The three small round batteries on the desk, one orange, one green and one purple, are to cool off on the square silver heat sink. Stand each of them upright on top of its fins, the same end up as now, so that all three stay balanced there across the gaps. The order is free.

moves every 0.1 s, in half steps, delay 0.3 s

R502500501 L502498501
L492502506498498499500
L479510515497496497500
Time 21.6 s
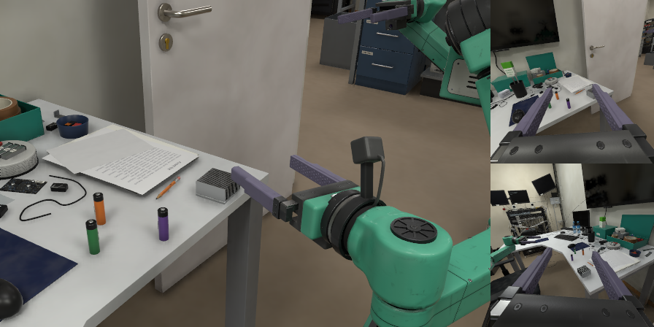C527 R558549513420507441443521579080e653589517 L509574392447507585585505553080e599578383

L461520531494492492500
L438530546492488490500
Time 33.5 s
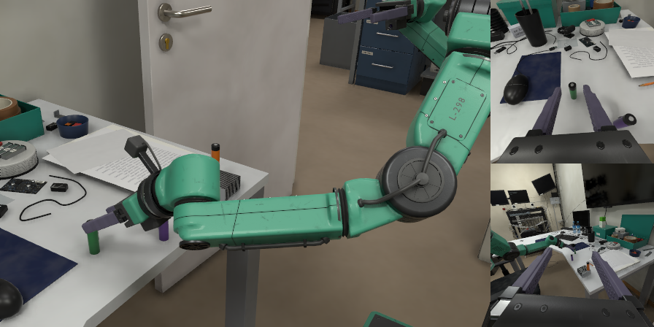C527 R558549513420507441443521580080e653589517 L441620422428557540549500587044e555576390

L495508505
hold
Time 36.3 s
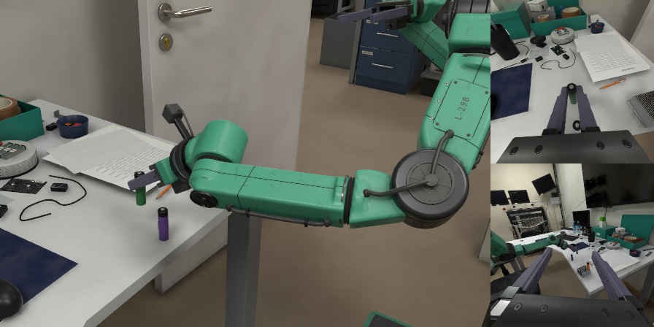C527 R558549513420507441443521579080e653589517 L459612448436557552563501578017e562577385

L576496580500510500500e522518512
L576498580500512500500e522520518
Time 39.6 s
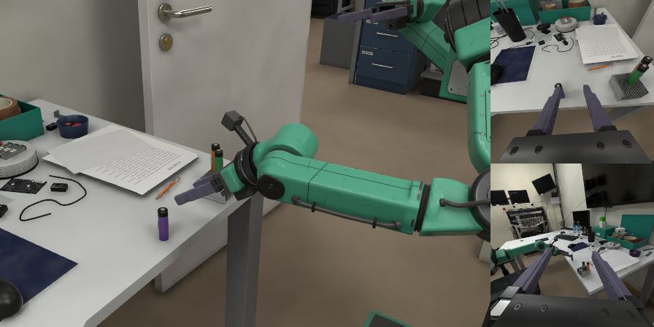C527 R558549513420507441443521579080e653589517 L476614435429559539548500588044e582576378

hold
hold
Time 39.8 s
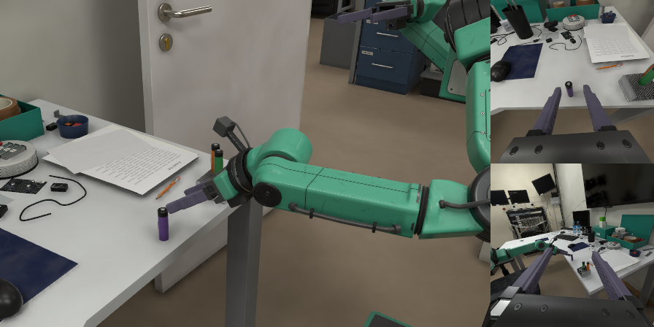C527 R558549513420507441443521579080e653589517 L474615432428559537545500589044e582576378

hold
L493512504
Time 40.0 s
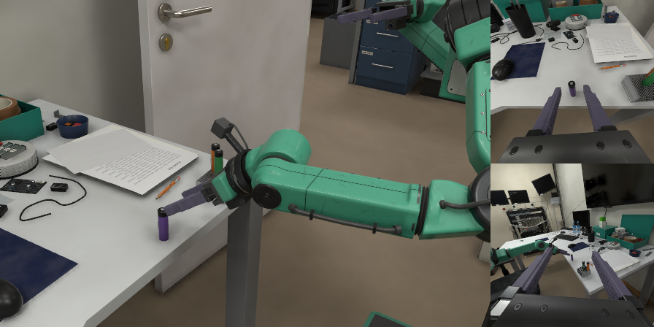C527 R558549513420507441443521579080e653589517 L474615432428559536545500589044e582576378

L481524510
L470538513
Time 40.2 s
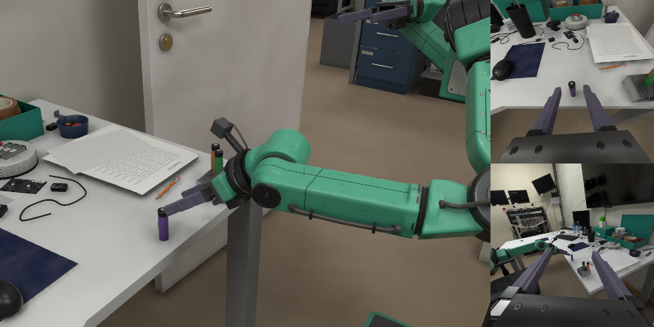C527 R558549513420507441443521579080e653589517 L474615432428559536545500589044e582576378

L465544514
L474536512
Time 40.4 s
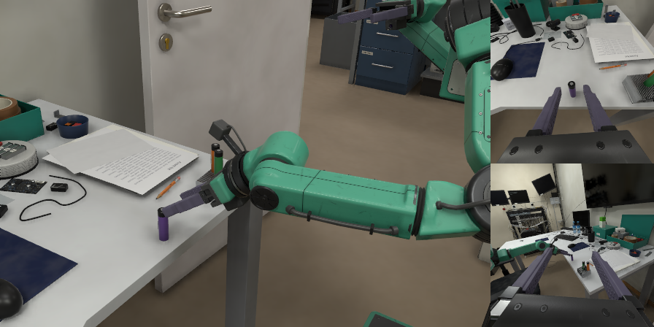C527 R558549513420507441443521579080e653589517 L472617433428559536545500589044e579577379

L485522509
L495510503
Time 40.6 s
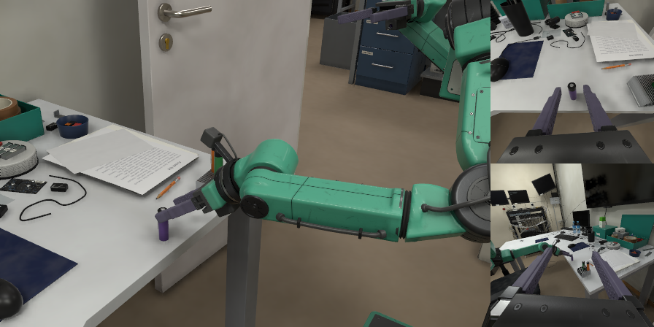C527 R558549513420507441443521580080e653589517 L468622434428559536545500589044e575578381

hold
hold
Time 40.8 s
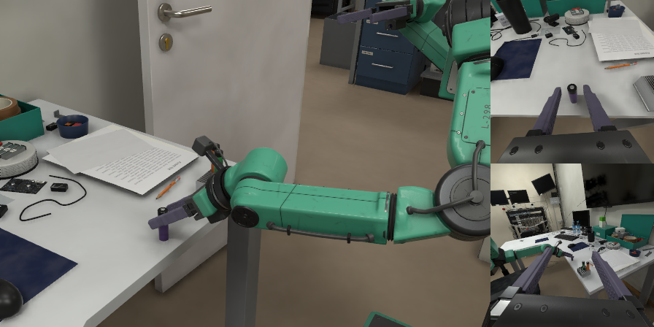C527 R558549513420507441443521580080e653589517 L466625436428559536545500589044e573579383

L502498501500500500460
L502498501500500500460
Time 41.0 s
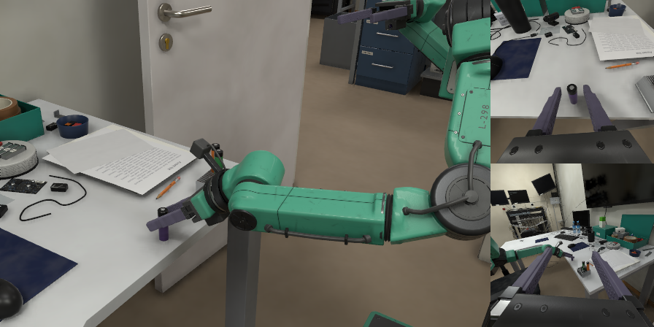C527 R558549513420507441443521579080e653589517 L466626436428559536545500589044e573579383

L502498501500500500460
L502498501500500500481
L502496501
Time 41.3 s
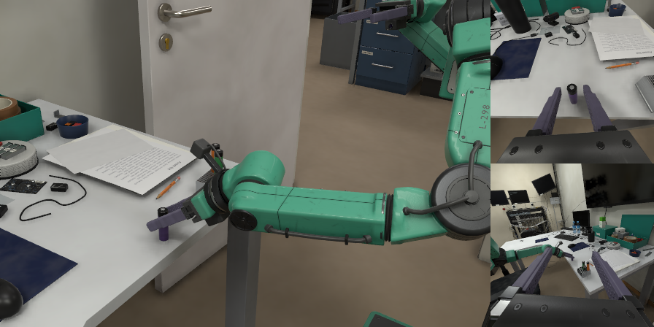C527 R558549513420507441443521579080e653589517 L466626436428559536545500589035e573579383

L502482499
L504466501
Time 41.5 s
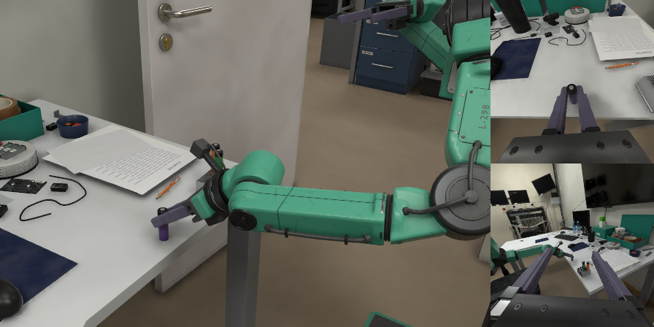C527 R558549513420507441443521579080e653589517 L465626436428559536545500589017e573579383

L511448513499506502500
L520438526499512502500
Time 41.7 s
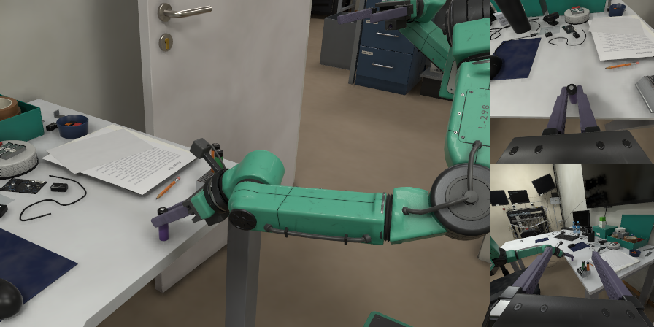C527 R558549513420507441443521579080e653589517 L466625436428559536545500589017e573579383

L522448528500512500500
L520468528501508498500
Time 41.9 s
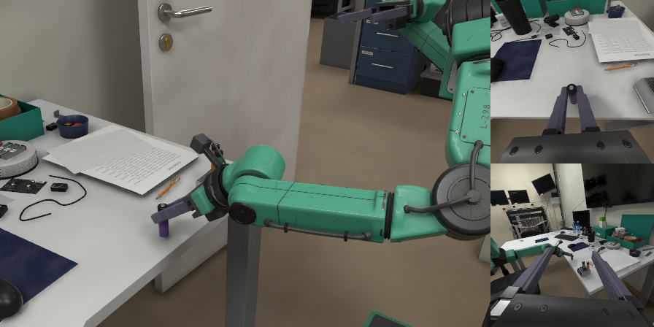C527 R558549513420507441443521579080e653589517 L466621436428559537545500589017e574578382

L512486516500504500500
hold
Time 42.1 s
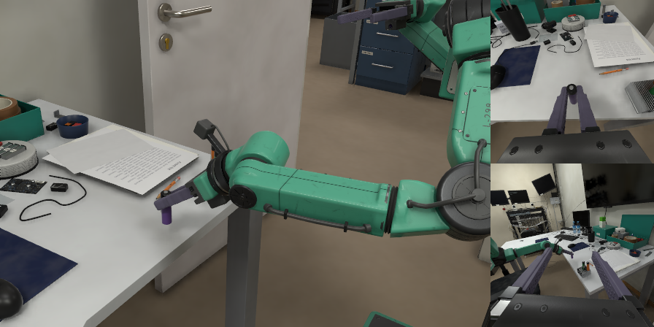C527 R558549513420507441443521579080e653589517 L468615439430559540550501587017e574577380

L502498501
hold
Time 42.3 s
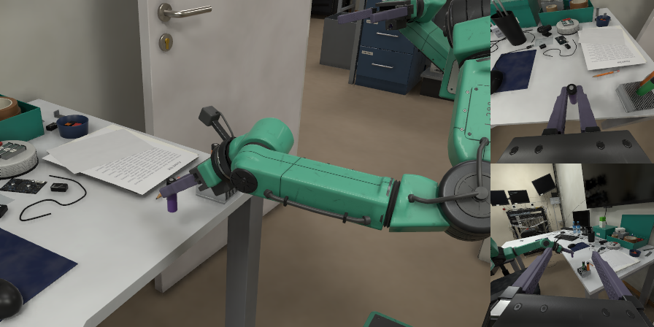C527 R558549513420507441443521579080e653589517 L470612442431559541552500586017e574577380

L504498501
L510498511500502500500
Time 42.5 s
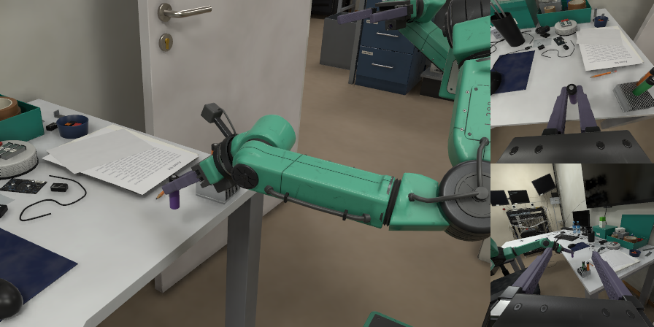C527 R558549513420507441443521579080e653589517 L470612442431559542552500585017e574577380

L519496523500504500500
L532494543500508500500
L547496560500510500500
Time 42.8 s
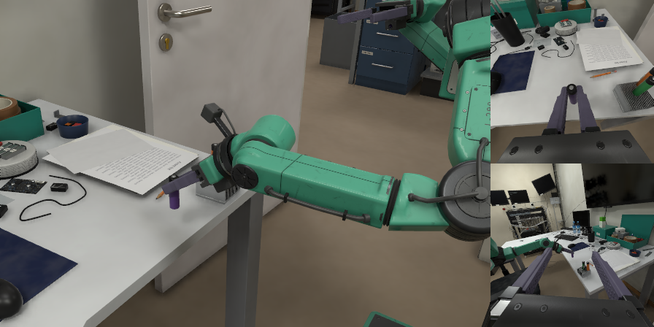C527 R558549513420507441443521579080e653589517 L470612442431559542552500585017e574577380

L554496572502510501500
L558496577500512500500
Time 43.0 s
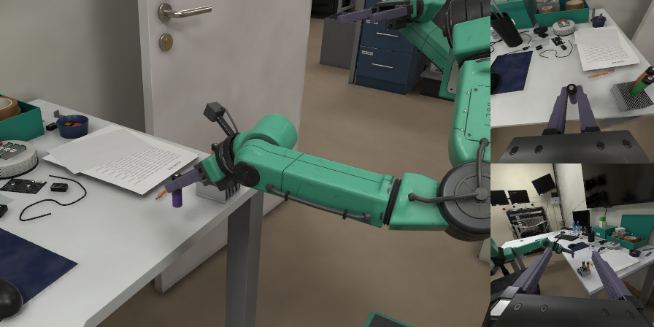C527 R558549513420507441443521579080e653589517 L472612445432559543554500584017e574578381

L556498579500512500500
L553502574501512498500
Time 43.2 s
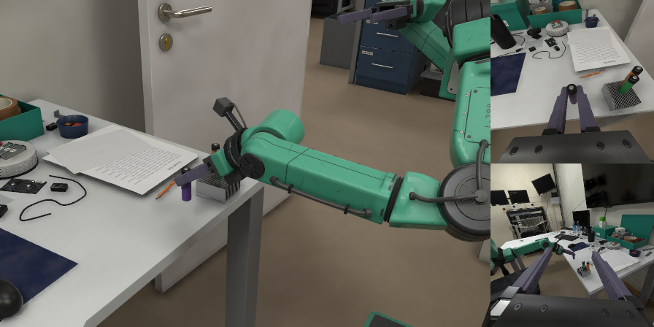C527 R558549513420507441443521579080e653589517 L478612452434559545557501582017e576579383

L540512554502510499500
L527522532502506501500
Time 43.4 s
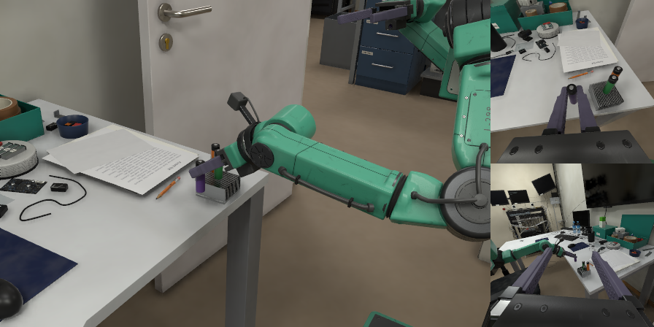C527 R558549513420507441443521579080e653589517 L484612461435559548560501580017e577582385

L513522514
L505516503
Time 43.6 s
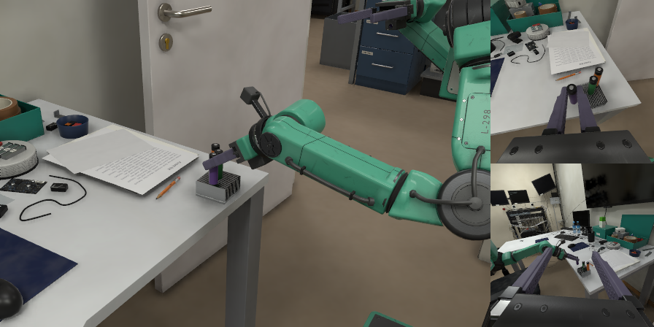C527 R558549513420507441443521579080e653589517 L489612468438560551563500577017e578583388

hold
hold
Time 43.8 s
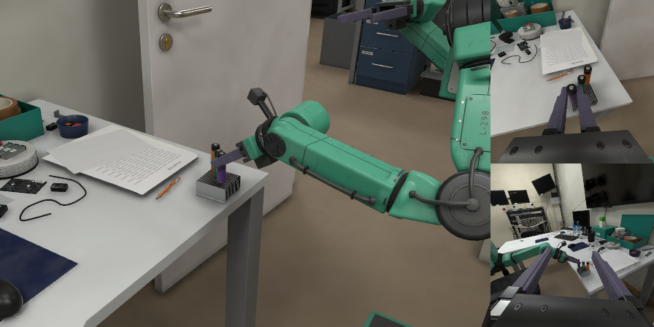C527 R558549513420507441443521579080e653589517 L491615471438559552564500577017e579584389

hold
hold
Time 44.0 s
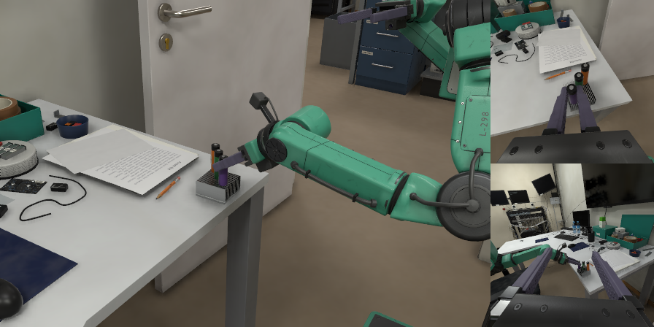C527 R558549513420507441443521579080e653589517 L491617471438559552565500576017e579584389

L502500499498500499519
hold
hold
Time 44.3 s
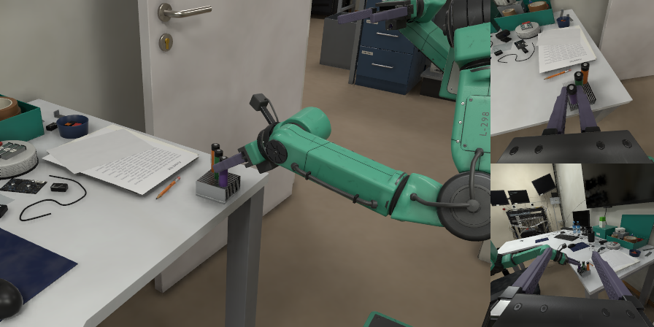C527 R558549513420507441443521579080e653589517 L491617471438559552564500576017e579584389

hold
L502496499
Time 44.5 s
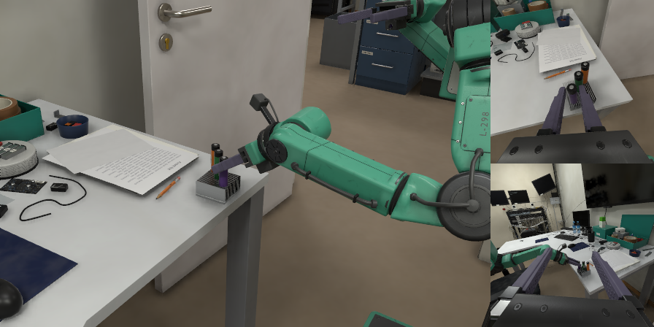C527 R558549513420507441443521579080e653589517 L491617471438559552565500576036e579584389

L508488492
L519478484
L531458477
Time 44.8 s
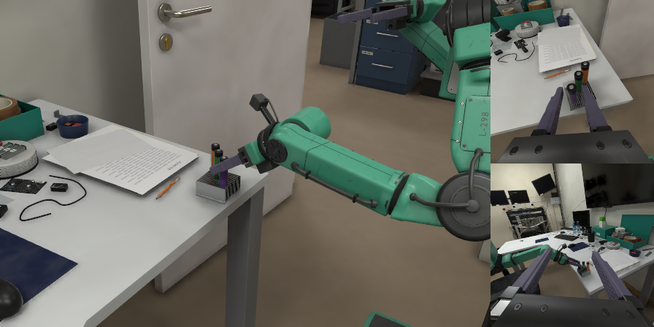C527 R558549513420507441443521579080e653589517 L491617471438560552565500576036e579584389

L537438470499500498540
L534426472497500495540
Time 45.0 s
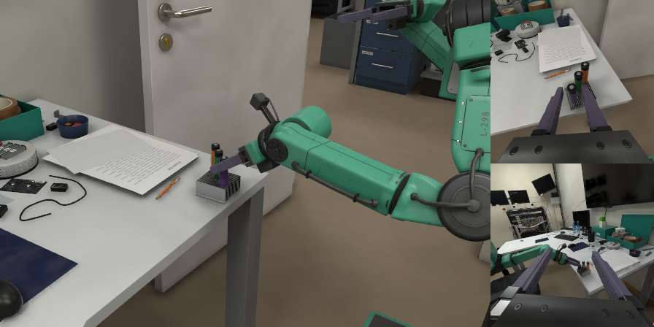C527 R558549513420507441443521579080e653589517 L492615470439560552564500576036e581583387

L528424478495500495540
L520440487495500497514
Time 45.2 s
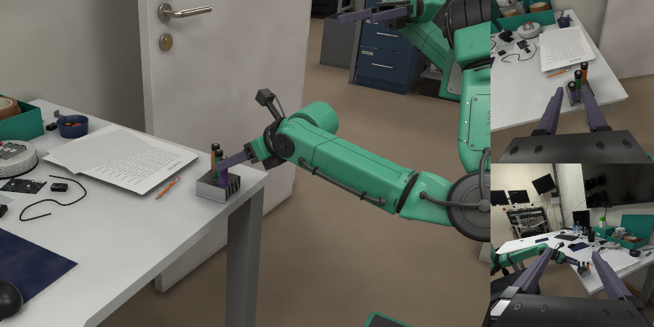C527 R558549513420507441443521579080e653589517 L496610467439560552564500576036e583581384

L512460493
L505478495
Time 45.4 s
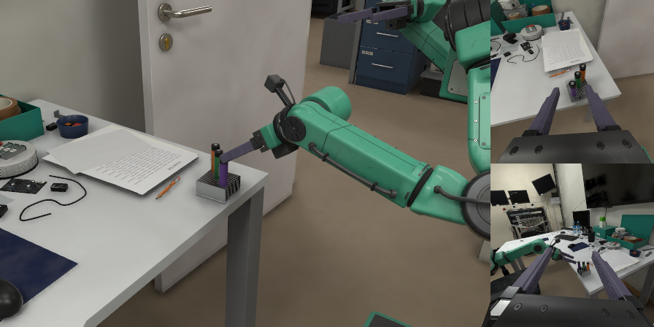C527 R558549513420507441443521579080e653589517 L499602464440561551564500576075e584579382

L503490497501500498500
hold
